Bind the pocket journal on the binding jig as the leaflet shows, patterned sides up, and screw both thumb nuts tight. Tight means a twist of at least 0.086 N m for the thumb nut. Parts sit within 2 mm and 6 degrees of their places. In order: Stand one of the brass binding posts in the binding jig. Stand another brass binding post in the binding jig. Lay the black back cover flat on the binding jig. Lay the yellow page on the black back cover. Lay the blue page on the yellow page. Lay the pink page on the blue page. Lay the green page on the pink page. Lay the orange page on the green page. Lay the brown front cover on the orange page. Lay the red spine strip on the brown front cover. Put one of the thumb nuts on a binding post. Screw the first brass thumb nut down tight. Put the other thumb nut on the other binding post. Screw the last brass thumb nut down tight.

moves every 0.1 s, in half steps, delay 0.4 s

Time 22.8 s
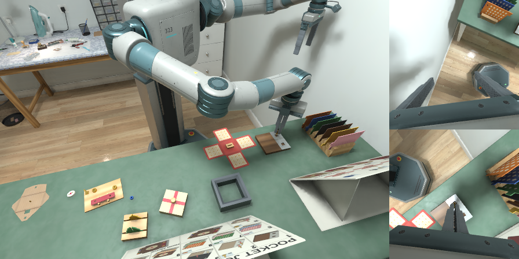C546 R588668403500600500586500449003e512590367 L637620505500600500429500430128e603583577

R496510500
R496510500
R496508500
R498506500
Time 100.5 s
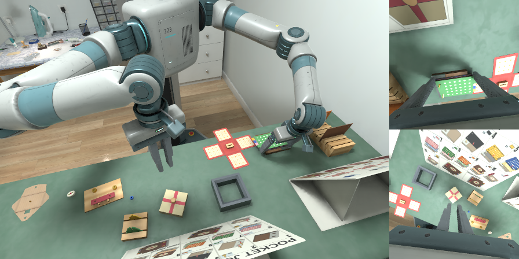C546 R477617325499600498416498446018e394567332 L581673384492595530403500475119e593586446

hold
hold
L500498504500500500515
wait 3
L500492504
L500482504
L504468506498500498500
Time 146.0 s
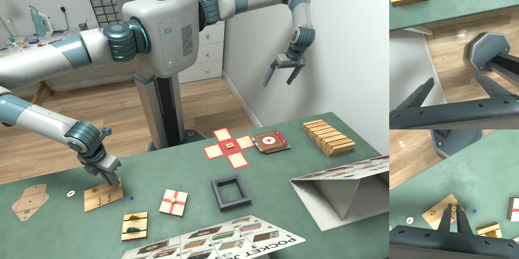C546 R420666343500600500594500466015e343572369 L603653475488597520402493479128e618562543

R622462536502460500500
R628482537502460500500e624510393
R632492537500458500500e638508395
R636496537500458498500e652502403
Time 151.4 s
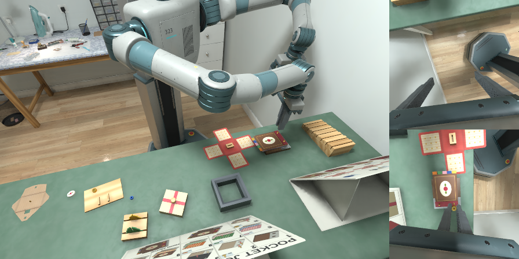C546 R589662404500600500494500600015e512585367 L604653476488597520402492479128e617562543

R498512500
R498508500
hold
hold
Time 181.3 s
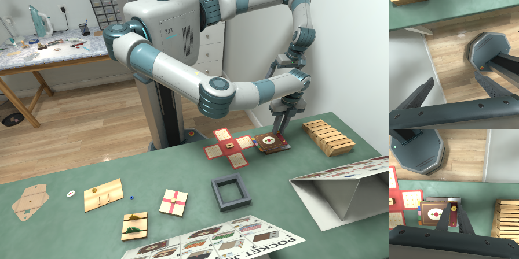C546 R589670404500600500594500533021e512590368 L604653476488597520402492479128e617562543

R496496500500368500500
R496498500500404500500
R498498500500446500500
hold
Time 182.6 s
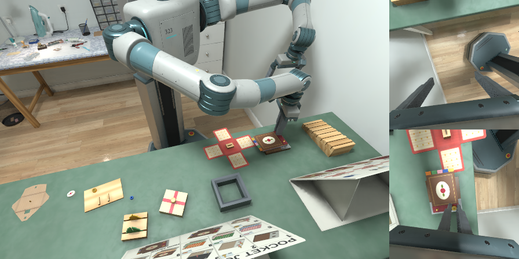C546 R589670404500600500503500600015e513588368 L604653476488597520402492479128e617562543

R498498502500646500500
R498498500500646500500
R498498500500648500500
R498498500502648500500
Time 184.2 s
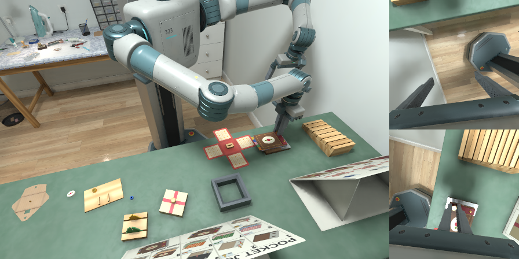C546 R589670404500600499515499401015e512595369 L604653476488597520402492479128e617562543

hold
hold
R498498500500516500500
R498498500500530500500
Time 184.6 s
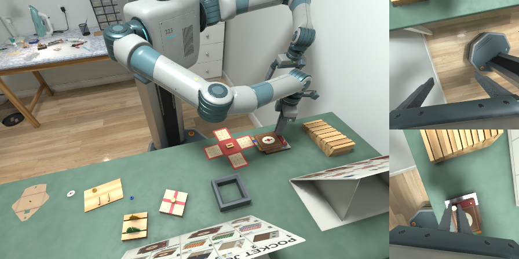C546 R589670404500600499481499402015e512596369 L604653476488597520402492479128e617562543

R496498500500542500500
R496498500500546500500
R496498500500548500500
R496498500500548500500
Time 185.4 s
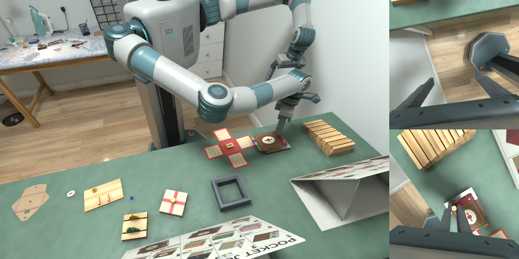C546 R589670404499600500450499413015e512597369 L604653476488597520402492479128e617562543

R496498500500538500500
R496498500500528500500e502516508
R496498500500520500500
R496498500500518500500
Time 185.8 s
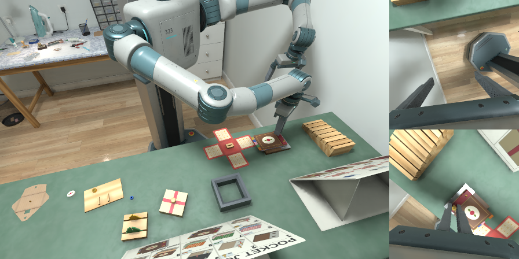C546 R589670404499600500429499429015e511598369 L604653476488597520402492479128e617562543

R496500500500516500500
R496500500500516500500
R496500500500516500500
R496500500500516500500
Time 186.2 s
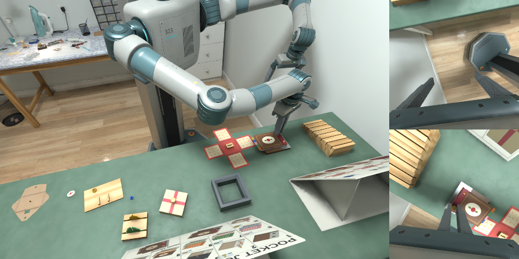C546 R589670404500600500420500440015e511599370 L604653476488597520402492479128e617562543

R496500500500518500500
R496498500500516500500
R496498500500516500500
R496498500500516500500
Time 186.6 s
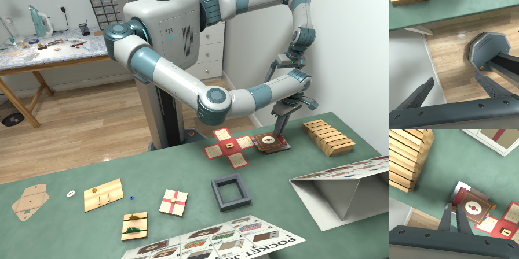C546 R589670404500600500415500447015e511600370 L604653476488597520402492479128e617562543

R496498500500518500500
R496498500500518500500
R496498500500498500500
hold
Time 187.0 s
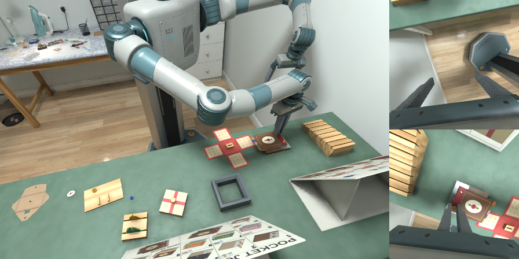C546 R589670404500600500411500454015e511600370 L604653476488597520402492479128e617562543

R496498500500490500500
hold
hold
R498498500500500500514
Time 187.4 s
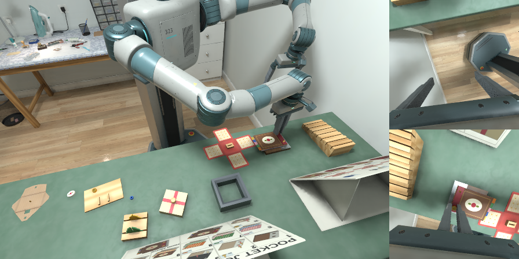C546 R589670404499600500410500457015e511600370 L604653476488597520402492479128e617562543

R498498500500500500511
hold
hold
R498494500
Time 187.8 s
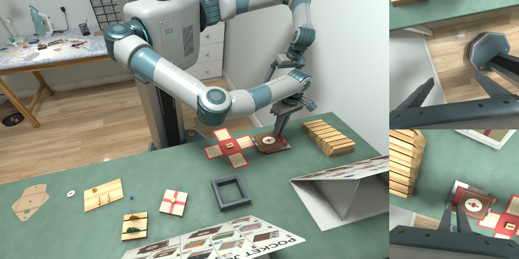C546 R589670404499600500410499456023e511600370 L604653476488597520402492479128e617562543

R496486500
R494474500
R484454498500496498500
R470438492500492498500
R444426482500484500500
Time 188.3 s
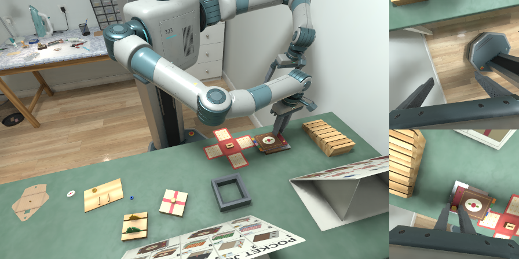C546 R589670404499600500410499456026e511600370 L604653476488597520402492479128e617562543

R420424474500478500500
R400430460500470500500
R390442448500466500500
R386462432502462502500
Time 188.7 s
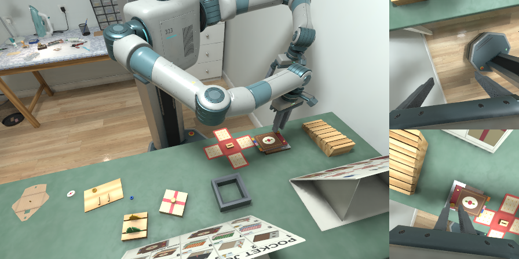C546 R586661403500600500412500452026e509596365 L604653476488597520402492479128e617562543

R386478420502460502500
R386490412502458502500
R384496410500456502500
R382498414500456502500
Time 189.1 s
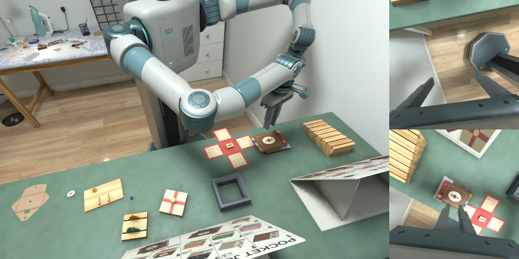C546 R570652395501600500422501438026e496591352 L603653476488597520402492479128e617562543

R382498418500456502500
R380498422500458502500
R378498424500458502500
R374500429500460502500
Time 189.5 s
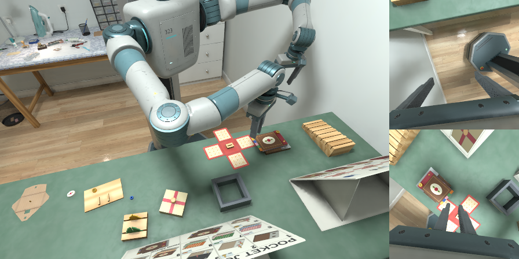C546 R552651381501600500439501421026e477591339 L604653475488597520402492479128e617562544

R372500433500460502500
R370500439500460502500
R368498443500460502500
R364498449500460502500
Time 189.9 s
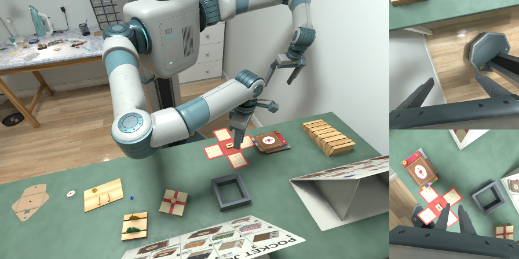C546 R533650368501600500460500409026e456590331 L604653476488597520402492479128e617562544

R362498455500462502500
R362498459500462500500
R360498463500464500500
R360498467500464500500e348478525
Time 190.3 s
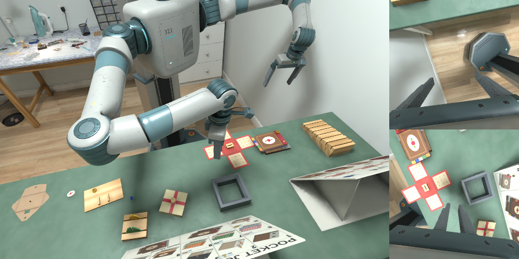C546 R512650358500600500481500402026e432588327 L603653475488597520402492479128e617562544

R358500471500464502500e350474533
R356500477500464502500
R354500481502466502500
R354498483502466502500
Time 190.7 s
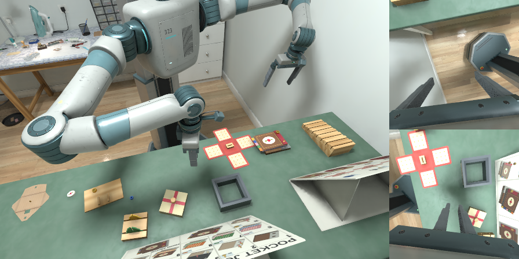C546 R489650352501600500502500400026e407586329 L603653475488597520402492479128e617562544

R354498485500466500500
R354498487500466500500
R354498491500466500500
R356496493500468502500
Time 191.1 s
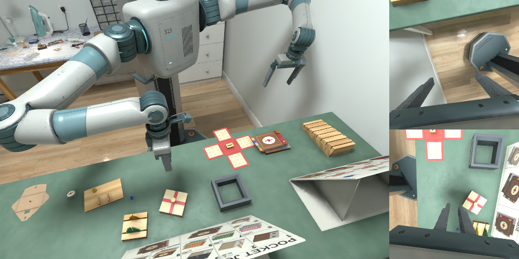C546 R466651348500600500522500402026e381582338 L603653475488597520402492479128e617562543

R356498493500468502500
R356498493500468502500e390462616
R358502493500468500500e400462622
R364510491500468500500
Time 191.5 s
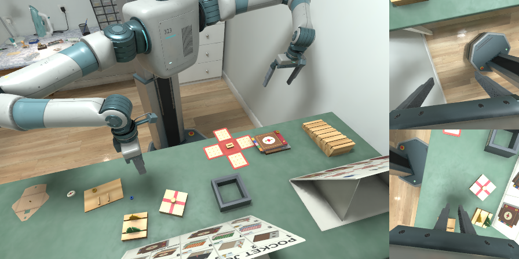C546 R443651346501600500540500408026e358575353 L603653475488597520402492479128e617562543

R372520485500470500500
R382532480500470502500
R394542474500472502500
R414548476500476502500
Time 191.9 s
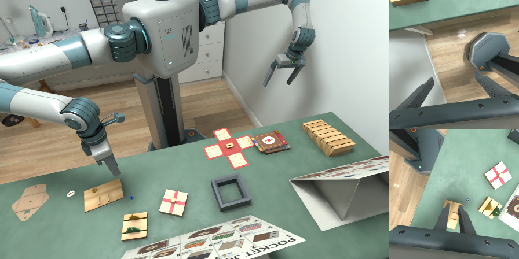C546 R420651344501600500556500417026e341568373 L603653475488597520402492479128e617563543

R434548482498482500500
R460544490498488500500e496500508
R478540496e500506498
R492530498e504508490
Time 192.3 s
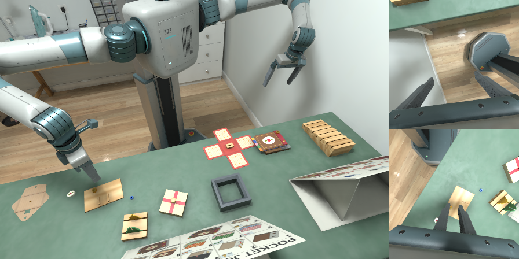C546 R402657340500600501568501427026e334564384 L603653475488597520402492479128e617563543

R498522500e504506490
Re504508494
hold
hold
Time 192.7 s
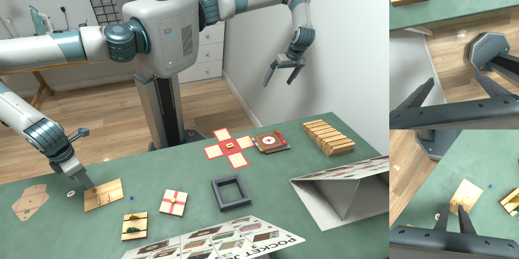C546 R397665339500600501572500431026e334564385 L603653475488597520402492479128e618562543

hold
hold
hold
hold
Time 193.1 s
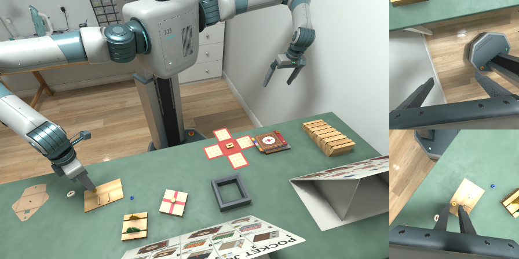C546 R397666339500600500572500431026e334565384 L603653475488597520402492479128e617563543

hold
R502498504
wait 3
R500500502
R498506502
R498514500
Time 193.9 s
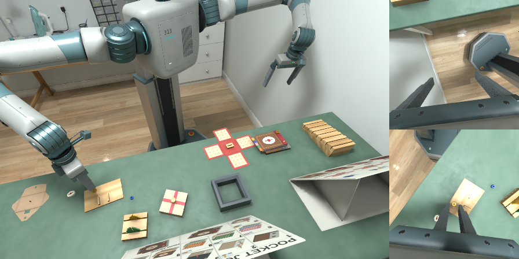C546 R397666339500600500572500431026e334565384 L603653475488597520402492479128e617563543

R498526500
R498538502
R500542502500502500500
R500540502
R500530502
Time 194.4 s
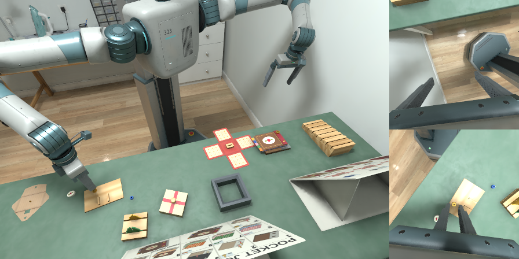C546 R397667339500600500572500431026e334565383 L603653475488597520402492479128e617563543

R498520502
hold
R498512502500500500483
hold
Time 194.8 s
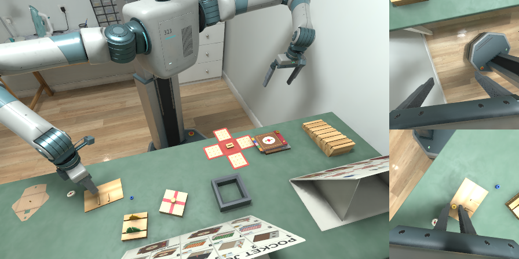C546 R397674339500600500571500430026e336566380 L603653475488597520402492479128e617563543

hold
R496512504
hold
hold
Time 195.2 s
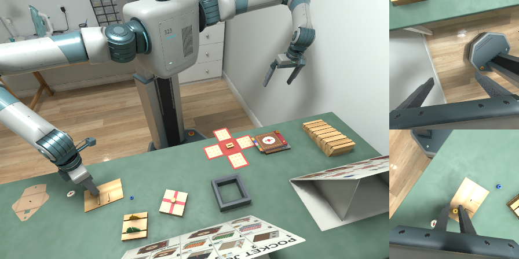C546 R398675338500600499571499430009e336566380 L603653476488597520402492479128e617563543

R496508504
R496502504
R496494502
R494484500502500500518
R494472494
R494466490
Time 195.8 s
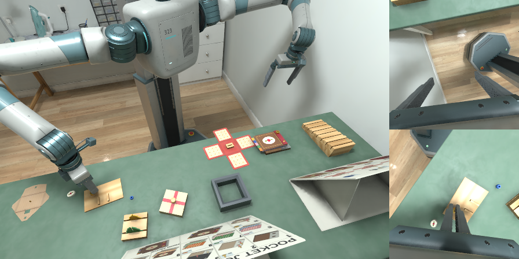C546 R398675338500600499571499430008e336566380 L603653476488597520402492479128e617563543

R494468488
R494478492
R496486494
hold
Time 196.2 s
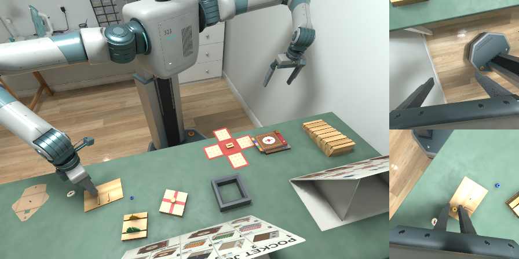C546 R397672338500600500571500430026e335565382 L603653475488597520402493479128e617563543

hold
hold
R500504502
R500510502
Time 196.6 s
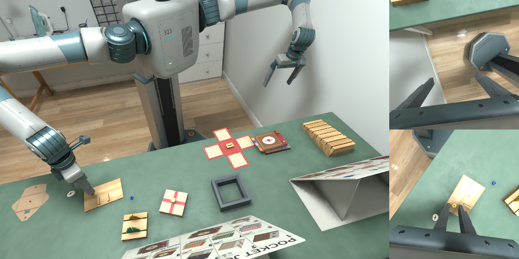C546 R396669336500600500571500430026e335564382 L603653475488597520402492479128e617563543

R500520502
R500526502500500502500
R500530502
R500528502e506514486
R498522502
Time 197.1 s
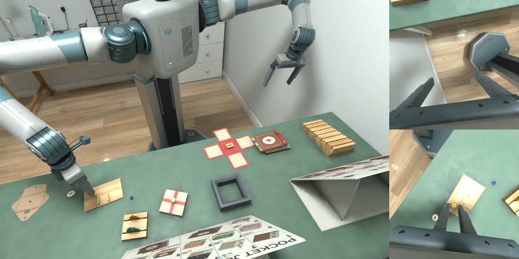C546 R396670336500600500571500430026e335565382 L603653475488597520402492479128e617563543

R500514502
hold
hold
hold
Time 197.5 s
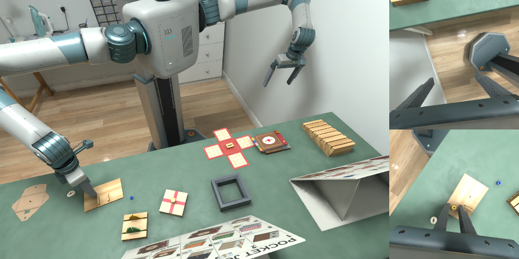C546 R396675336499600500571501430026e336566380 L603653475488597520402492479128e617563543

R500498502500500500483
hold
hold
hold
R498498500500500500494
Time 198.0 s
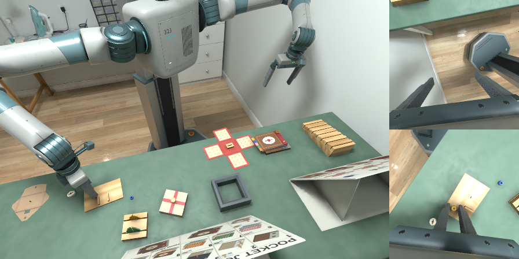C546 R396676336499600500571501430025e337567379 L603653475488597520402492479128e617562543

R498498502500500500504
hold
R500498502
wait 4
R500490502
R500476502
R508454504500496500500
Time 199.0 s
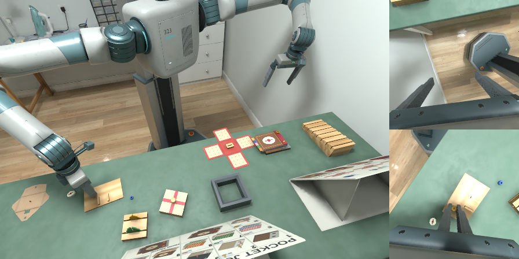C546 R396676336499600500571501430015e337567379 L603653475488597520402492479128e617562543

R520434508500492500500
R544416514500486500500
R566406520500478500500
R586406524500472500500
R600414524502468500500e530522448
